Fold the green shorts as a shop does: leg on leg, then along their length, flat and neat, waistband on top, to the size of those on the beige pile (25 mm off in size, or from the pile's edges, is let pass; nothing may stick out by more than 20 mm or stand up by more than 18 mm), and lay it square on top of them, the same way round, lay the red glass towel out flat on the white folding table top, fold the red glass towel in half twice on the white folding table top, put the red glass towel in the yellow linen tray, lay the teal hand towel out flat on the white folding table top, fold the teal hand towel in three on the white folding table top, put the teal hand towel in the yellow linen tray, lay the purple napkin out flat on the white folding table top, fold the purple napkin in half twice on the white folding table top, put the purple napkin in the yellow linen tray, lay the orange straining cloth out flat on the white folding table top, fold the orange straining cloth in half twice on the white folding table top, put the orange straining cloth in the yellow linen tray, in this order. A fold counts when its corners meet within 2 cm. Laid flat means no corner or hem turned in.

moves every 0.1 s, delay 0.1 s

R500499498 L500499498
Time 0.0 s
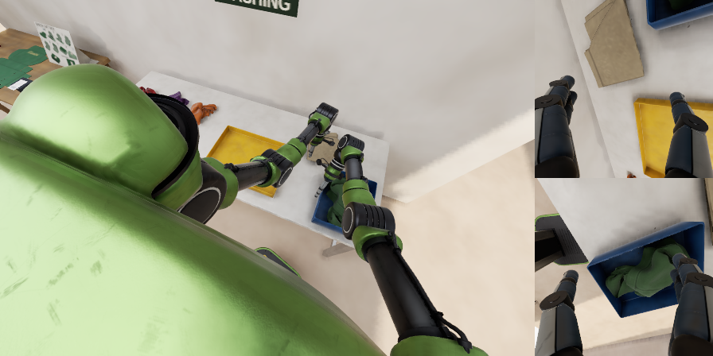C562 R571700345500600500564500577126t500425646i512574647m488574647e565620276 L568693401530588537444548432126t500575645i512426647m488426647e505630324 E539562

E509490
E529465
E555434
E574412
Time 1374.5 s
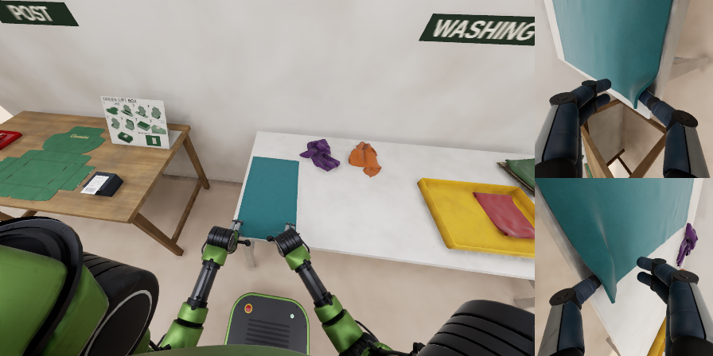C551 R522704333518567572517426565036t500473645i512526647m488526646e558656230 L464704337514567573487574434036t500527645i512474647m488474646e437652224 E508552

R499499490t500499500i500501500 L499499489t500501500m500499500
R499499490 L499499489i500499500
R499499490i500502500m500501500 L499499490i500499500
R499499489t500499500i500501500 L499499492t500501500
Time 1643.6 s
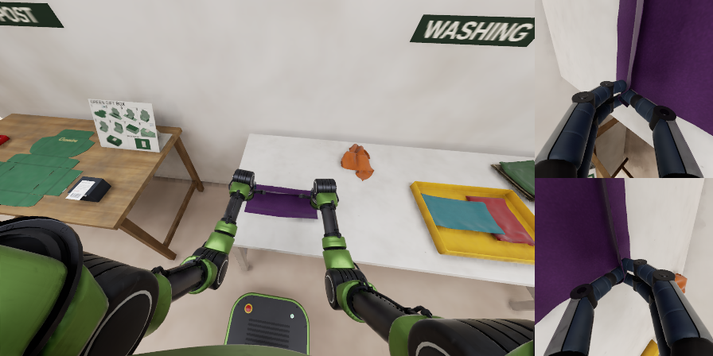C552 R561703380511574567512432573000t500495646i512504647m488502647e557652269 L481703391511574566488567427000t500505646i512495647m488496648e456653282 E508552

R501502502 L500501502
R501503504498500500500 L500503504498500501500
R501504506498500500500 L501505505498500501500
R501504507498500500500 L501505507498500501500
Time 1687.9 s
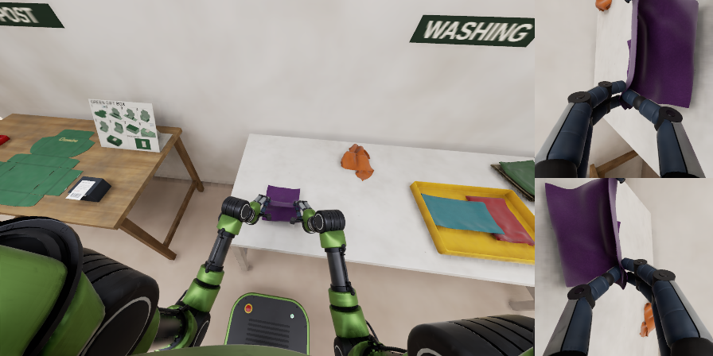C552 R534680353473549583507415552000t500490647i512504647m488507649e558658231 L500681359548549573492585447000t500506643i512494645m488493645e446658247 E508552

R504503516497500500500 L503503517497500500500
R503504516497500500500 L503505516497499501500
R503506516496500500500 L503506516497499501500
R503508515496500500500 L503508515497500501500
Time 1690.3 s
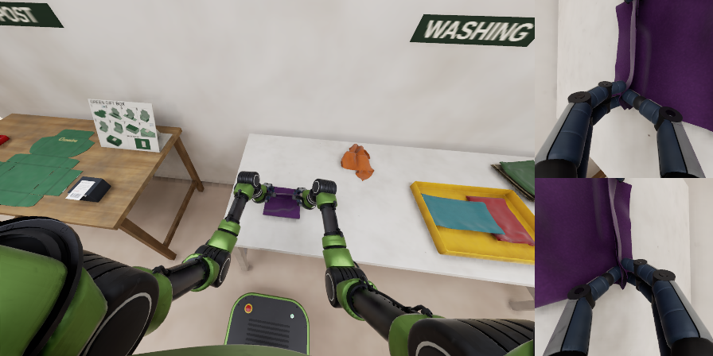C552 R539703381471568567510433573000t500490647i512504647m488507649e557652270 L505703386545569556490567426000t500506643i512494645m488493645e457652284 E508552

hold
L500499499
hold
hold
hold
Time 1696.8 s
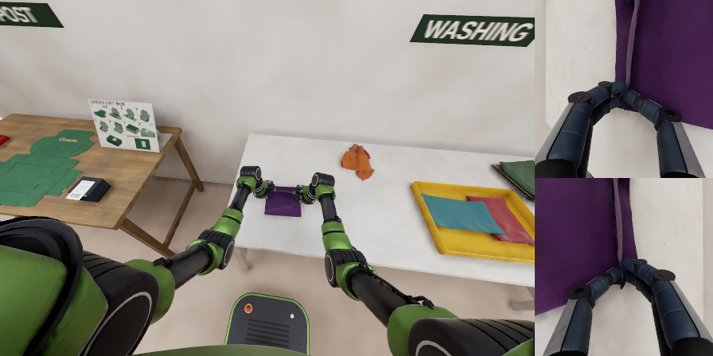C552 R541708388470573562510438578000t500490647i512504647m488507649e558647281 L506708393544573552490562422000t500506643i512494645m488493645e460647294 E508552

hold
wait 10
R500497501 L500497501
R501496503t500513494i500492496m500488495 L500494504t500497499i500502499m500503499
R501493507t500500497i500504498m500501497 L500491507t500510502i500490501m500491501
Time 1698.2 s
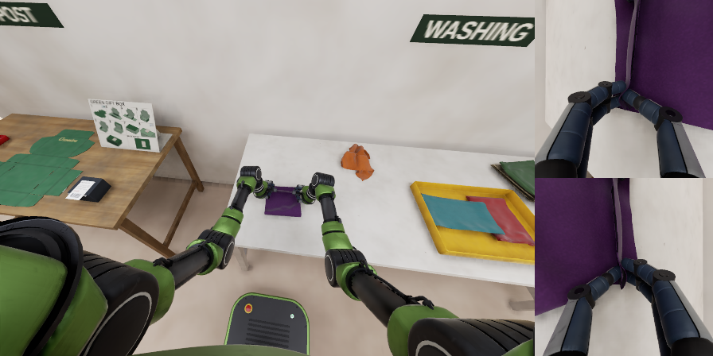C552 R541707388470573562510438578000t500490647i512504647m488507649e558647281 L506707394544573552490562422000t500506643i512494645m488493645e460647295 E508552

R502492509t500501499i500503499m500501498 L500489509t500509503i500491502m500493502
R501492508t500491499i500512499m500510498 L500490509t500518502i500483501m500483501
R501493506t500481500i500522500m500521499 L500491507t500519502i500481501m500481501
R500496503t500476499i500523500m500524499
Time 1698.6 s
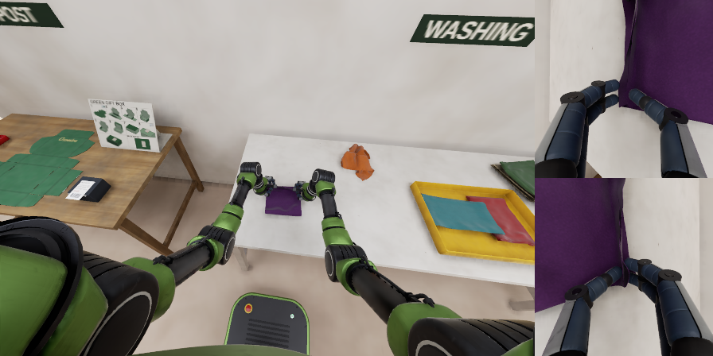C552 R541705391470573562510438578007t500487645i512511646m488511646e558645284 L506704397544573552490562422019t500519645i512483646m488483647e460645297 E508552

Rt500485500i500516500m500516500 L500497500t500509500
Ri500507500
hold
hold
R500495499 L500496499
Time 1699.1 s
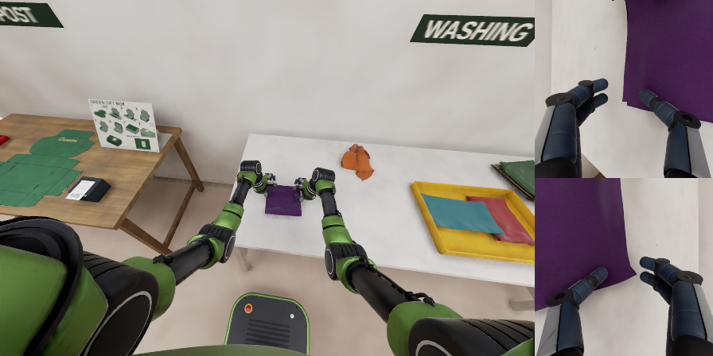C552 R541705392470573562510438578045t500468645i512530646m488530646e558644285 L506703398544573552490562422044t500531645i512470647m488470647e461644298 E508552

R501491498501500500500 L500493499
R501486497 L499488498
R502482495t500501500 L498485497501500500500t500499500i500501500m500501500
R502482493502499498500t500504499i500497500m500497500 L497484495502502501500
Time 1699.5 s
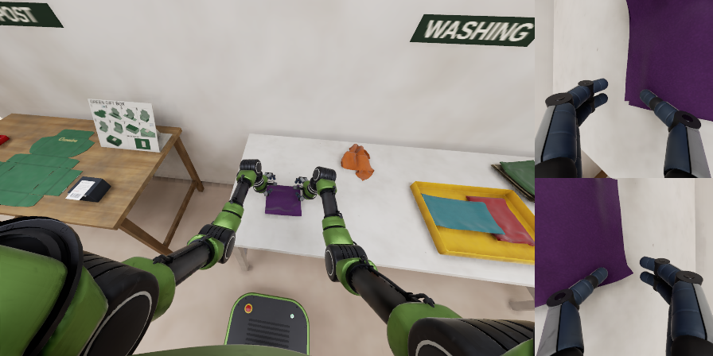C552 R541701392470572562510438578045t500468645i512530646m488530646e558645284 L506701397544573552490562422044t500531645i512470647m488470647e461645298 E508552

R502483492503498497500t500503500 L496485494504504502500t500497500i500503500m500503500
R502487490504497495500i500498500m500498500 L495488494505506504500t500496499i500503499m500503499
R501489489504496494500t500506499i500495499m500496499 L495490493506508505500t500497500i500503500m500504500
R501492486504495492500t500501500i500499500m500500501 L495493493506510506500t500497500
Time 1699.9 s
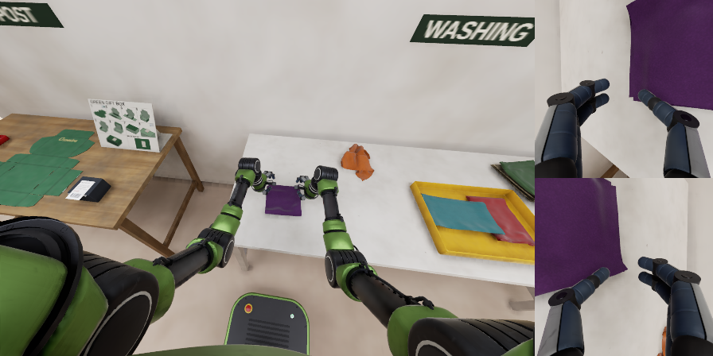C552 R542696389472572564506435576039t500471645i512528646m488528646e558647281 L504696396545572553484565426039t500528645i512473646m488472646e460646295 E508552

R501493484504495492500t500504499i500496500m500497500 L494493492507510506500t500494499i500505499m500505499
R502494482504495492500t500501501i500498501m500498501 L493494491507510506500t500499500i500501500m500501500
R502494481505495492500t500502500i500499500m500499500 L493495490507510506500t500496499i500504499m500504499
R501495479504495492500t500506499i500496499m500496499 L493496490506510506500t500499501i500502501m500502501
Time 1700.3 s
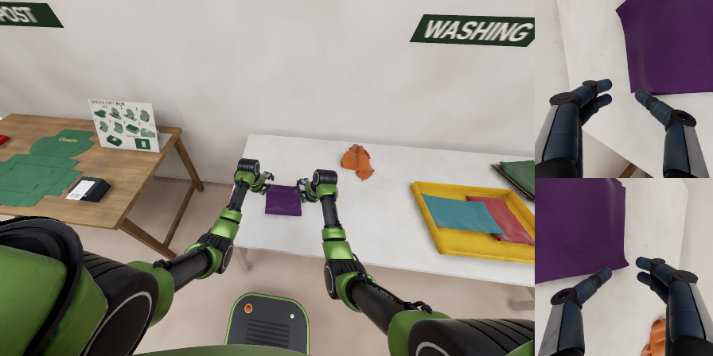C552 R543694384474571566495431572033t500475645i512524647m488525647e557650274 L502694393546571553471569434032t500524645i512475646m488476646e459648292 E508552

R500496478504495493500t500501500i500499500m500499500 L492496490506509506500t500498500i500501500m500501500
R500498478504496493500t500503499i500497499m500497499 L492497490506509505500t500494499i500504499m500504499
R501498478504496494500t500501501i500498501m500498501 L492497490506508505500t500499500i500501500m500501500
R501499481503497495500t500501500i500499500m500499500 L493498491505507504500t500497499i500503499m500503499
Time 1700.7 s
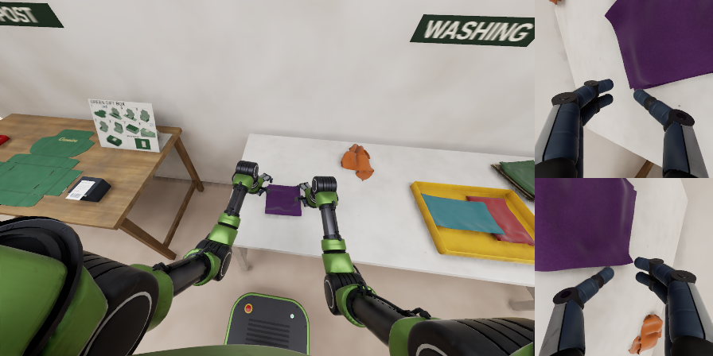C552 R543693377477570568484428568028t500478644i512522646m488523646e556653266 L500693390547570553459571443025t500521644i512478646m488479646e458650288 E508552

R501499485502498496500t500505499i500496499m500496499 L495498493504505503500t500501501i500501501m500501501
Rt500500501i500499500m500499500 Lt500498500i500501500m500501500
R500499496t500504499i500496499m500496499 L499500498t500494498i500504499m500504499
Rt500498501i500500501m500499501 Lt500499500i500501500m500501500
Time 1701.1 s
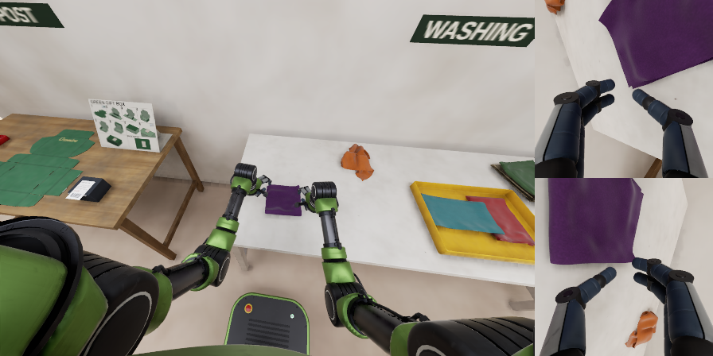C552 R544693372478569569480428566023t500480645i512520646m488521646e556655260 L498693388548569553453572448023t500520645i512479646m488480646e457652284 E508552

Rt500503499i500498500m500498500 Lt500502501m500500501
Rt500498501i500501501m500500501 Li500499501
hold
hold
hold
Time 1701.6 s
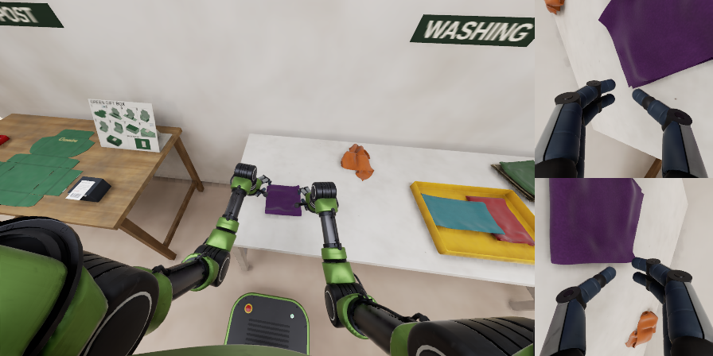C552 R544693372478569569480428566023t500480645i512519647m488520647e556655260 L498693388548570553453572448023t500521645i512480646m488480647e457652284 E508552

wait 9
R498500499500501500500 L502499500500502501500
R495500498500502500500 L506500501500505501500
R491500498499505500500 L510500503499508501500
R488500498499507499500 L513501503499511501500
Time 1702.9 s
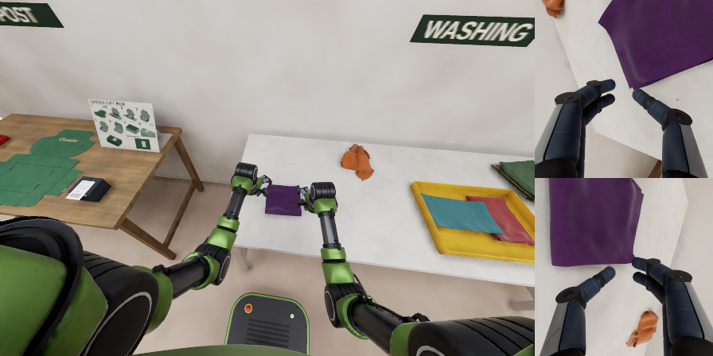C552 R543693372479569569481428567023t500480645i512519647m488520647e556655260 L499693389549570552451571450023t500521645i512480646m488480647e457651285 E508552

R487501499499508499500 L514501504499513501500
R487502499499508500500 L514501504500513501500
R488503499498509500500 L513502504500513501500
R488503498498509500500m500499500 L513502504500513501500m500501500
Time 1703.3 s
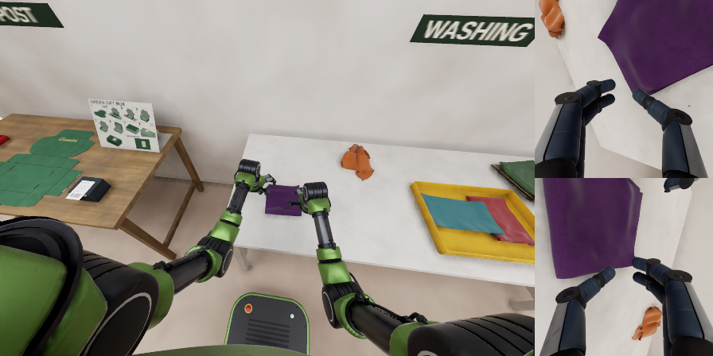C552 R538693372486570570487429569023t500480645i512519647m488520647e555655260 L504694390556571543443570457023t500521645i512480646m488480647e459649290 E508552

R489504498498509500500 L512503504499513501500t500499500i500501500
R490504499499508500500 L511504504499513501500
R492505499499508500500 L509505503499513502500
R492505499499508500500t500501500i500499500m500499500 L508505503500513502500m500501500
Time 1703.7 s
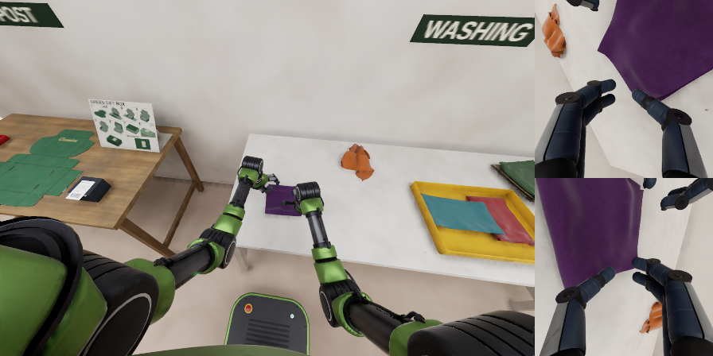C552 R535695372494572569494431572023t500480645i512519647m488519647e553655261 L509695392561572533436569466022t500520645i512481646m488481647e461646295 E508552

R493506498499509500500 L507505502500513501500i500501500
R494506498499509500500 L506506501499513501500
R495507499498508500500 L505506501499513501500
R497508499498508500500 L503507501499513501500
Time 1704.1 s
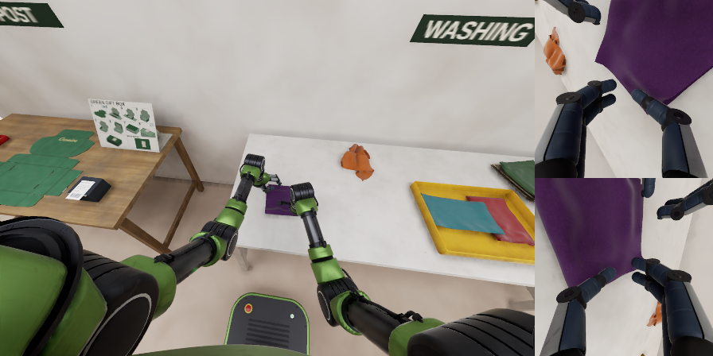C552 R533697371501573568502432573021t500480645i512519647m488518647e552654262 L511697392564573522430568476021t500520645i512482646m488482647e463643300 E508552

R498509500499506500500 L502509501500511501500
R499512499499505500500 L501512500500508501500
R500514499 L501514499
R500515499 L500515499
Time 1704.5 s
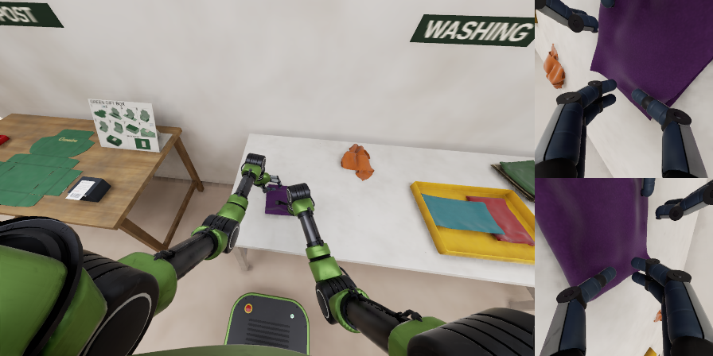C552 R532701371507574567507433574021t500480645i512518647m488518647e551654263 L512701393566574514427567485021t500520645i512482646m488482647e464640304 E508552

R500514499 L500514498
R500511499 L500511499
L500506499
hold
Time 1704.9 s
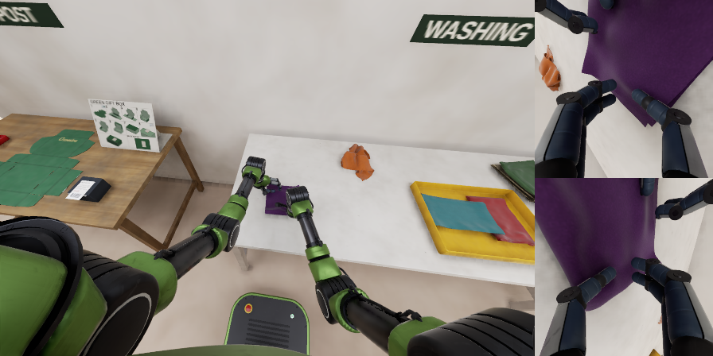C552 R532706371507574566508433574021t500480645i512518647m488518647e551654263 L512706392566574513427567485021t500520645i512482646m488482647e464639305 E508552

R500500499
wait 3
R500500499 L500500499
R500501499
R500502499 L499501499
R500502499 L499501499
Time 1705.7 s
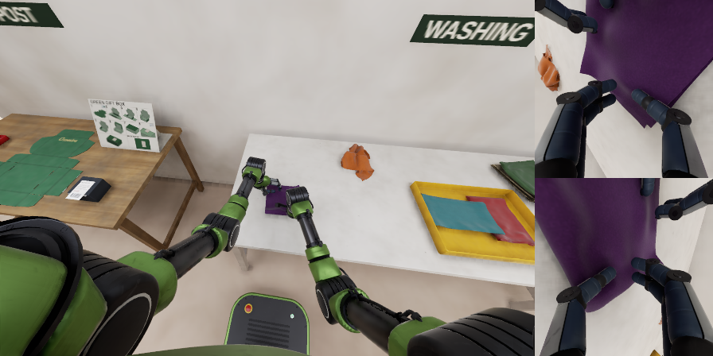C552 R532707371507574567508433574021t500480645i512518647m488518647e551654263 L512707393565574513427567485021t500520645i512482646m488482647e464639305 E508552

L499502499
R500501499 L500501499
hold
hold
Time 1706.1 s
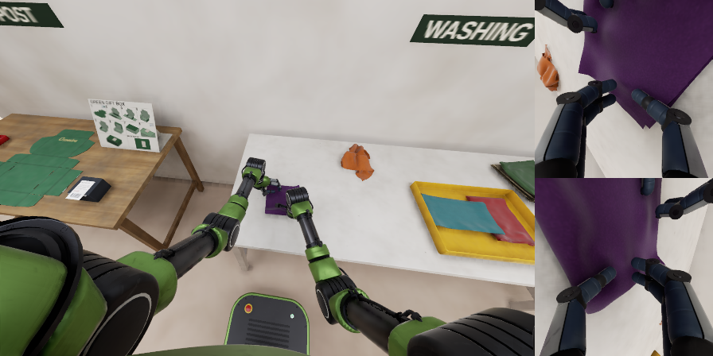C552 R532708371507574566508433574021t500480645i512518647m488518647e551654263 L512708393565574513427567485021t500520645i512482646m488482647e464639306 E508552

hold
R500500499 L500500499
L500501499
R500501499 L500501499
R500501499 L500501499
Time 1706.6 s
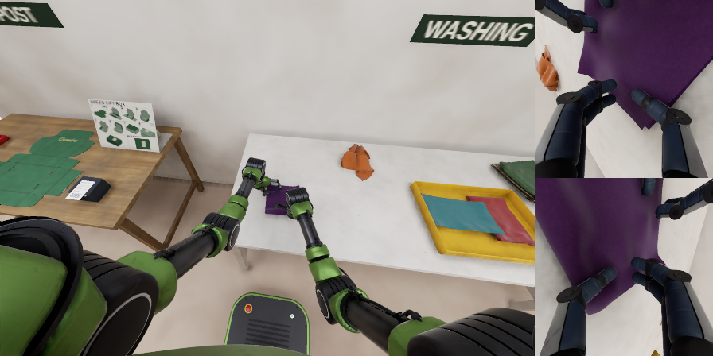C552 R532708371507574566508433574021t500481645i512518647m488518647e551654263 L512708393565574513427567485020t500519645i512482646m488482647e464639306 E508552

hold
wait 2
R501500499501499500500 L500500497500498500500
R502500499501497500500t500498501 L498500494500496500500t500502501
R503500498501494500500 L497501490500494500500
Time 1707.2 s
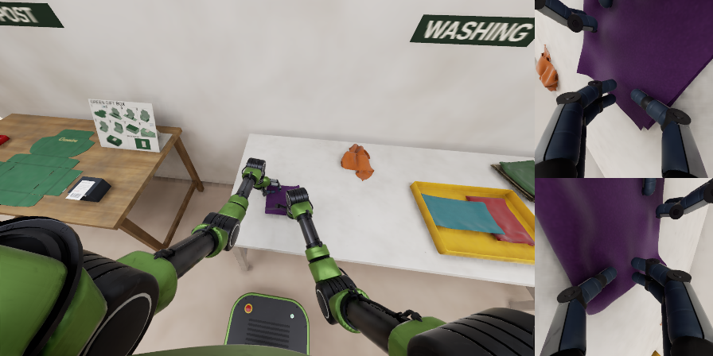C552 R532708371507574567508433574020t500482645i512518647m488518647e551654263 L512708393565574514427567485019t500518645i512482646m488482647e464639306 E508552

R503500498500492500500 L495501487500492500500
R502501496500492500500 L495501486500491500500
R502501496500492500500 L494501485500491500500t500503501
R502501495500492500500t500497501 L494501485500491500500
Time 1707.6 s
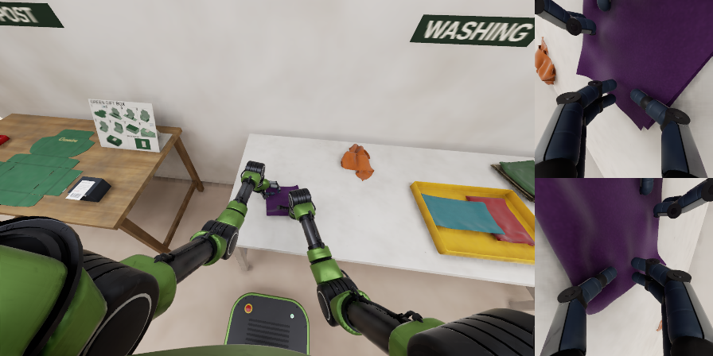C552 R533708371501574567502433574019t500482645i512518647m488518647e552655262 L511708389564574520429567479019t500518645i512482646m488482647e463643300 E508552

R502500495500491500500 L495501485500492500500t500504501
R502500495500491500500t500496501 L495501485500492500500
R501500495500491500500 L495501485500492500500t500505501
R501501496500492500500t500495501 L494501485500491500500
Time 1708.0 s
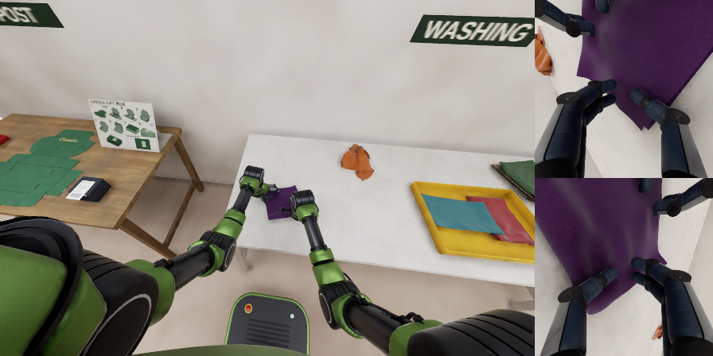C552 R533708370494574567494433574019t500482645i512518647m488518647e553655260 L509708385561574526431567472019t500518645i512482646m488482647e461648293 E508552

R501501496500492499500 L494500484500491500500
R501501496500492499500 L495501484499492500500
R500501495500492500500t500495501 L495501484499492500500t500505502
R500501495500492500500 L496501485500492500500
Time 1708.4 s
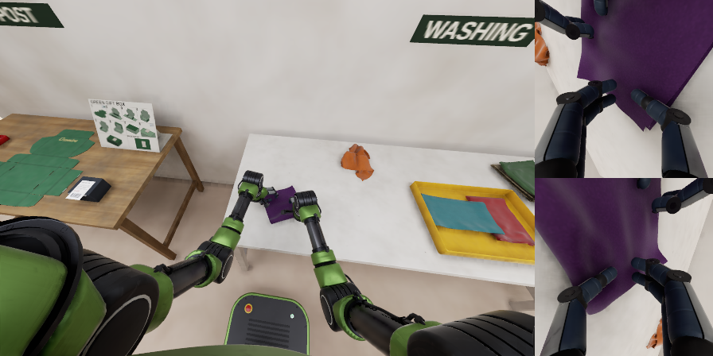C552 R534708368488574566486433573019t500482645i512518647m488518647e553655259 L507708380558575532434567465020t500519645i512482646m488482647e459651286 E508552

R500501495500492500500t500494501 L496501484500492500500t500505502
R500500496500492500500 L496501484500492500500
R500500496500492500500 L496501484500492500500
R499501496500492500500t500494501 L496502484500492500500
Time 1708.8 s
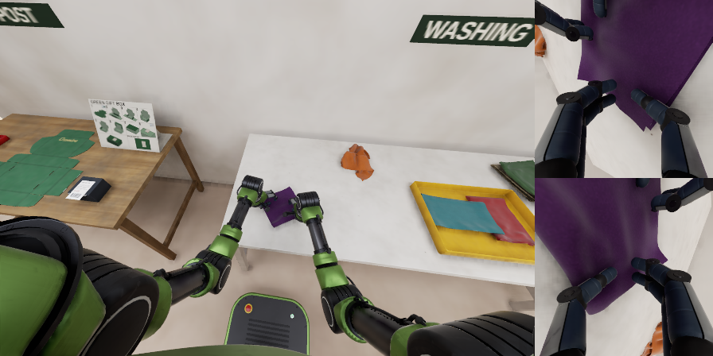C552 R533708367481574565479432571020t500481645i512518647m488518647e554656258 L505708376555574538438567459020t500519646i512482646m488482647e458653280 E508552

R499501495500492500500 L497502484500492500500t500506501
R499501495500492500500 L497502484499492500500
R499501495500492500500t500495502 L497502484499492500500
R499501495499492500500t500495502 L497502484499492500500
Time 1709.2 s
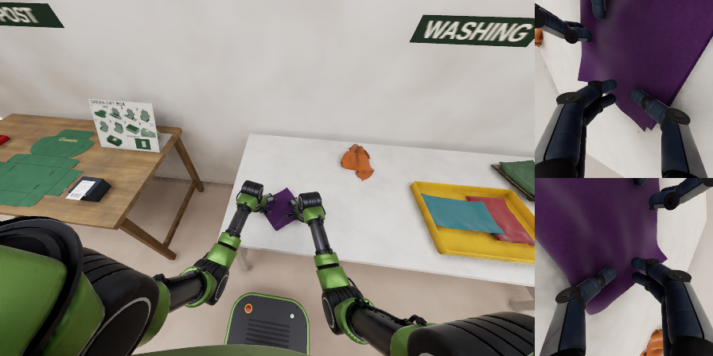C552 R533708366475574563472432568021t500480645i512518647m488518647e554656257 L504708371551574543442567453020t500519646i512482646m488482647e456655273 E508552

R499501495499492500500 L497501485500492500500
R499501496500493500500 L497502487500493500500
R499502497500495500500 L498502490500495500500
R499502497500497500500 L499502493500497500500t500506501
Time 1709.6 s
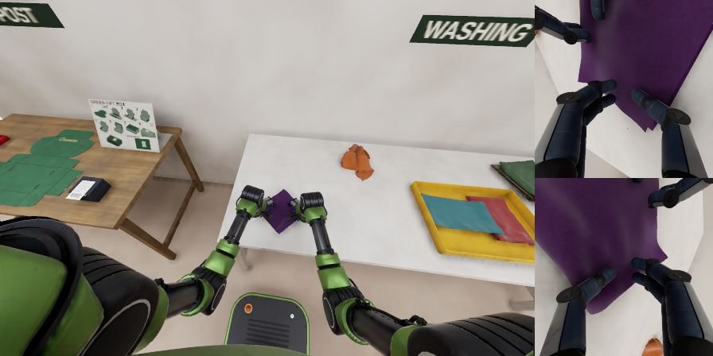C552 R533708365469574560466433566021t500480645i512518647m488518647e555656257 L503708366547575548447567447020t500519645i512482646m488482647e455657268 E508552

hold
hold
Lt500507502
Rt500494502
hold
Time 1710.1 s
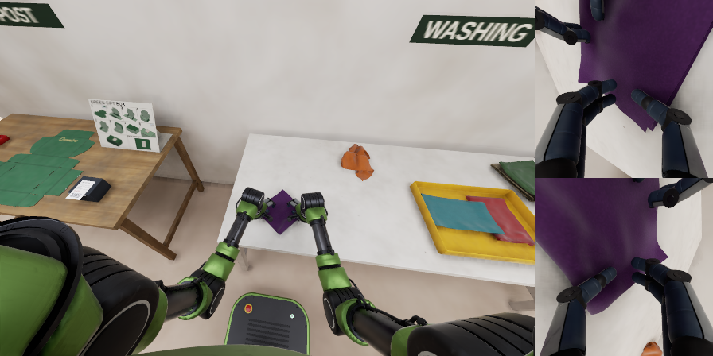C552 R532708364468574559464432564020t500481645i512518647m488518647e555656257 L503708365545574549449567446020t500519645i512482646m488482647e454657267 E508552

R499501498 L500501496499499500500
R499500497499499500500 L499501494499498499500
R498501496499497500500 L499501490499497499500
R497501495499496500500 L498501487500496499500
R497501495499496500500 L498501485500495500500
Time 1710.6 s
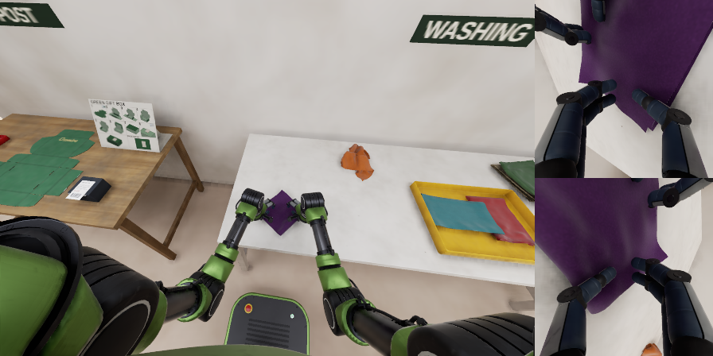C552 R532708364466574558463433564021t500481646i512518647m488518647e555656257 L503708363545574550451567444021t500520646i512482646m488482647e454657265 E508552

R497501494499495500500 L498501484500495500500
R497501495500495500500 L498501484499495500500
R498501495500495500500 L499501484499495500500t500505501
R498501495500495500500 L499502485500495500500
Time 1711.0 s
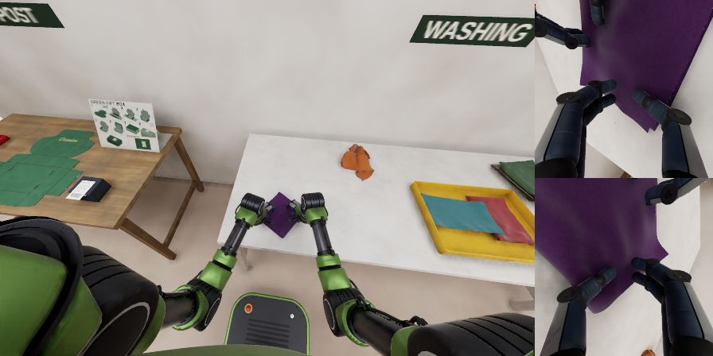C552 R531708362463574556459433562021t500480646i512518647m488518647e555656256 L502708358542574552454567442022t500521646i512482646m488482647e452658261 E508552

R497501495500495500500 L499502485500495500500t500504501
R497501495500495500500 L499502485500495500500
R497501494500494500500 L499502484500494500500
R497501494500494500500 L499501484500494500500
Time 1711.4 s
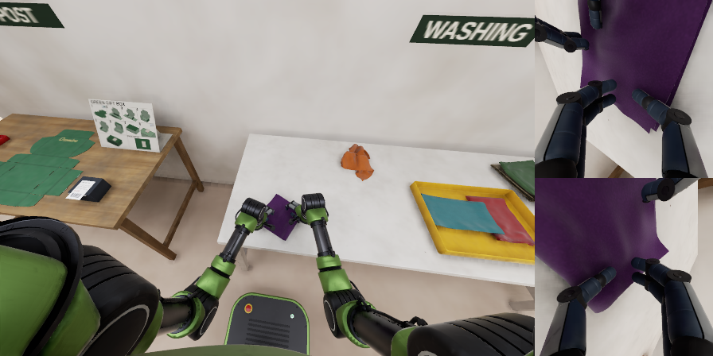C552 R530708361460574553455433559021t500480646i512518647m488518647e555656256 L502708353538574555458567439021t500520646i512482646m488482647e450658256 E508552

R496502494500494501500 L499501485500494500500t500504501
R496502494500495501500t500495501 L499501485499495500500
R496502494499495500500 L500502485499495500500
R496501494499494500500 L500502484499494500500
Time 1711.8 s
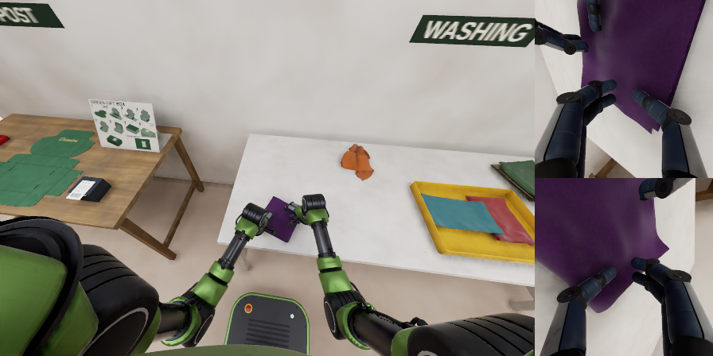C552 R529708359456574551452433556021t500481646i512518647m488518647e555656255 L502708349534574557462567436021t500520646i512482646m488482647e448658252 E508552

R496501494500494500500 L500501484500494500500
R496501494500494500500 L500501484500494500500
R496501494500494500500 L500501485500494500500
R495501493500494500500 L500501485500494500500
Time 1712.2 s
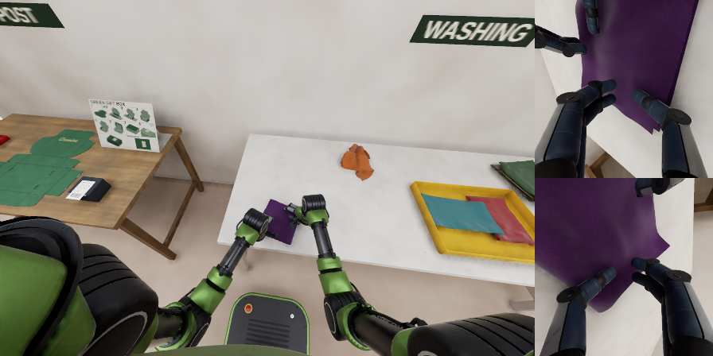C552 R528708357453574547447433553021t500480646i512518647m488518647e555657254 L502708344530575559467567433021t500520645i512482646m488482647e446658248 E508552

R495501493500494500500 L500501485500494500500
R495501492500494500500t500495501 L500501484500494500500
R495501492500494500500 L500501484500493500500
R496501491500493500500 L500501485500493500500
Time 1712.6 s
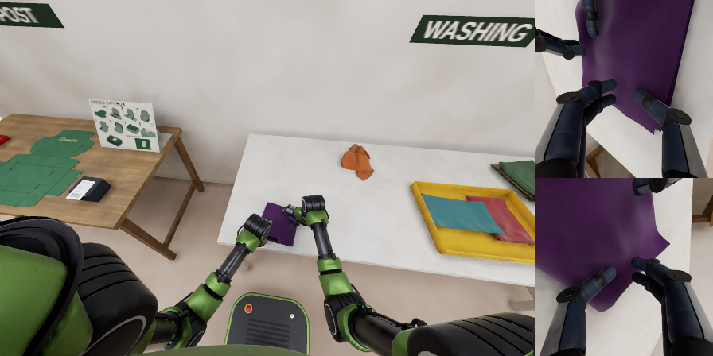C552 R526708355449574544444433548021t500480646i512518647m488518647e555657254 L502708339525574562472567431021t500520645i512482646m488482647e444658245 E508552

R496501491499493500500 L500501485500493500500t500503501
R496501490499493500500t500496501 L500501485500494500500
R496501489500494500500 L500501485499494500500
R497501489500494500500 L499501485499494500500
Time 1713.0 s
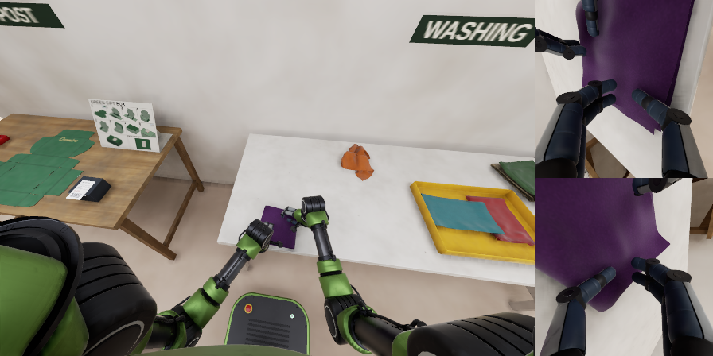C552 R525708352446575539440433544021t500480645i512518647m488518647e555657253 L502708334520574564477567429021t500520646i512482646m488482647e441658243 E508552

R497501489500494500500 L499501485500493500500
R497501488500493501500 L500501485500493500500
R496501488500493501500 L500500485500493500500
R496501488500493500500 L500501485500494500500
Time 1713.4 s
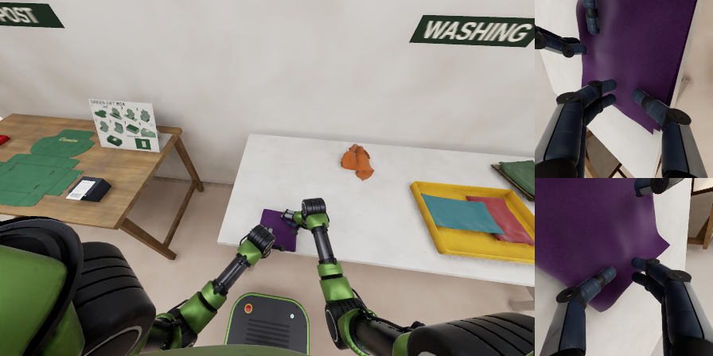C552 R524708348443574535437433539021t500480645i512518647m488518647e556657250 L502708329515575565483567427020t500519645i512482646m488482647e439657241 E508552

R497501488500494500500t500496501 L499501485500494500500
R497501489499495500500 L499501487500495500500
R498501491499496500500 L499501490500496500500
R498501494
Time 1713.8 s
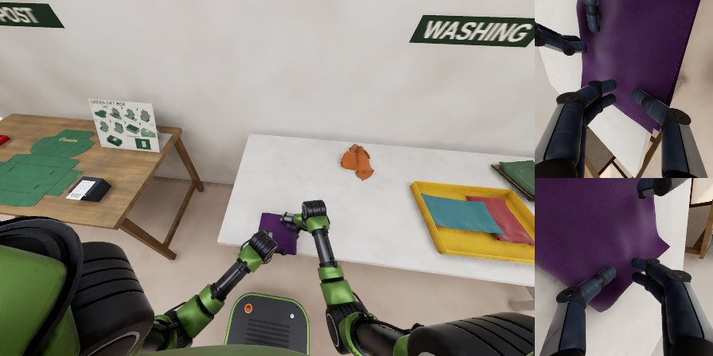C552 R523708345441574530434433534021t500480645i512518647m488518647e556658248 L501708325511575566488567426020t500519646i512482646m488482647e436657240 E508552

Rt500497501
hold
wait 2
R500500498 L499500497
R500499497 L499500496t500504501
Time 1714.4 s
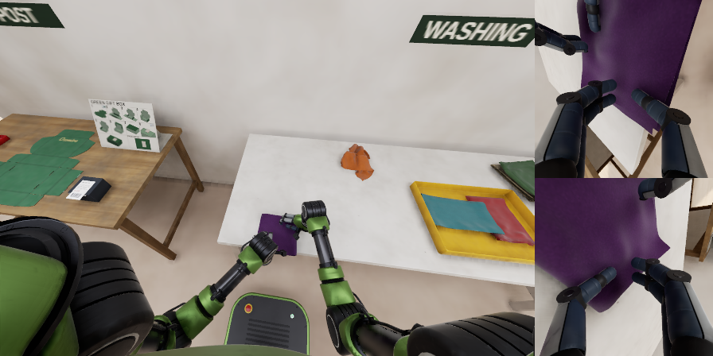C552 R522708344440575529433433534021t500481645i512518647m488518647e556658248 L501708324510575566489567426020t500519646i512482646m488482647e436657240 E508552

R500499495 L499500495
R500500494501499501500 L499500494500499500500
R499500493t500497501 L499501493
R499500493 L499501493
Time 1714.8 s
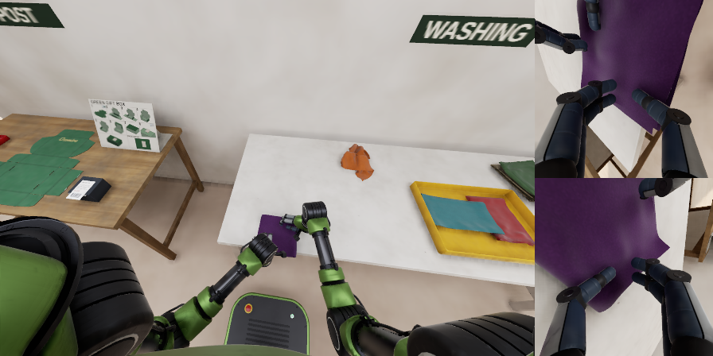C552 R523708342440574529434433533021t500480646i512518647m488518647e556658247 L501708322510575566490567426021t500520646i512482646m488482647e435656239 E508552

R499501494 L499501494
R499501495
L499501497
hold
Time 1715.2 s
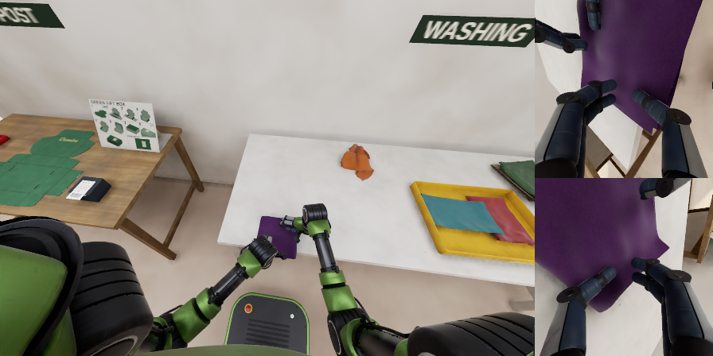C552 R522708341439574529434433533021t500480646i512518647m488518647e556658245 L501708321509575566490567426021t500520646i512482646m488482647e434656239 E508552

hold
Lt500503501
hold
R500500499 L500500499
R500496500 L500497500500500501500
R500491500500501500500 L500493500
R500484500500503500500 L500487501
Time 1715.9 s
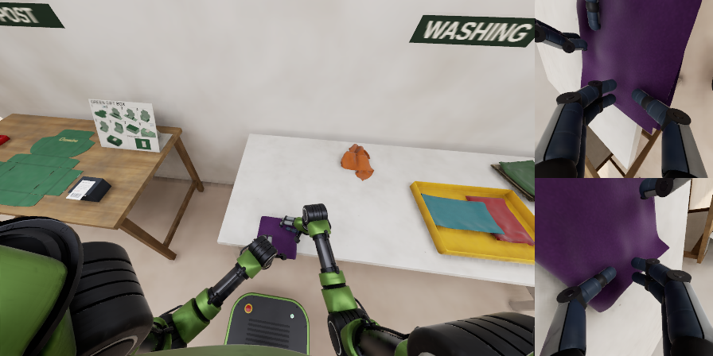C552 R522708340439574529434433533021t500480646i512518647m488518647e556658244 L501708320509575566490567426021t500520646i512482646m488482647e433656238 E508552

R501480499501505500500t500501500 L500484500500501500500t500500499
R503481495501508501500t500502499 L499485499502503500500t500498499
R505485491502511502500i500501500m500501500 L498488497504505500500i500499500m500499500
R507489485503512503500 L497491496505506499500
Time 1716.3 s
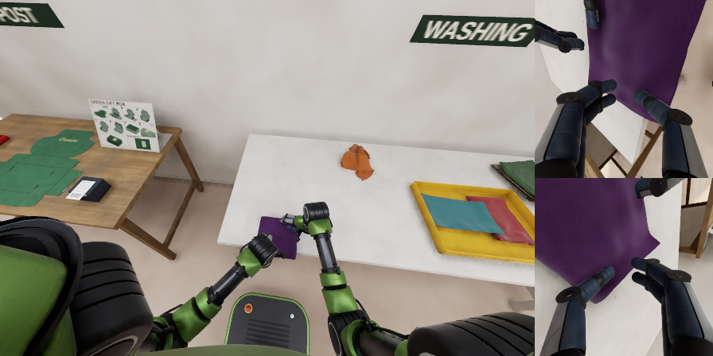C552 R523702340441574533436432536023t500479646i512518647m488518647e557658243 L501703321510575566488567426022t500521646i512482646m488482647e434656238 E508552

R509491482503512504500 L496493494504506499500
R510493479503512504500m500501500 L495495493504505499500i500499500m500499500
R510494478502511503500t500499500i500501500m500501500 L494496493504505499500t500501500i500499500m500499500
R509495477502510503500m500501500 L494497493504505499500
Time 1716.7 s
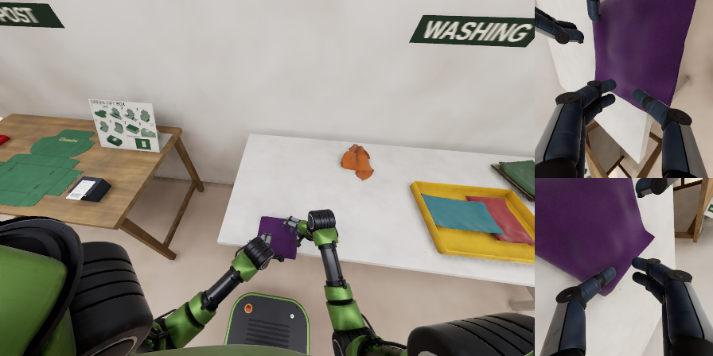C552 R526699335444570544444429542022t500480645i512519647m488519647e558658233 L499701319515571569484570431022t500520646i512481646m488481647e430655235 E508552

R508496476502510503500i500501500m500501500 L493498492503505499500i500499500m500499500
R507497476503510503500t500499500m500501500 L494498492503505499500t500501500
R505497475503511503500t500498500i500501500m500502500 L494498492504505499500t500501500i500498500m500498500
R503498475503511503500i500501500 L494499492504505498500t500501500
